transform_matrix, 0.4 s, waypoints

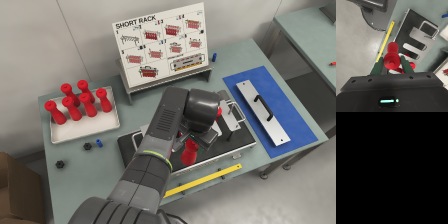R 249 -289 371, 0 1 -100, 94 34 0, 48. Base. Camera 40 -63 1082, 42 -26 -87, -51 -86 1
matrix: -0.344 0.939 -0.004 0.249 0.939 0.344 0.006 -0.289 0.007 -0.001 -1.000 0.371; gripper: 0.048
base: 0.000 0.000 0.000

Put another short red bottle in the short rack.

matrix: -0.346 0.938 -0.003 0.269 0.938 0.346 0.003 -0.290 0.004 -0.002 -1.000 0.229; gripper: 0.038
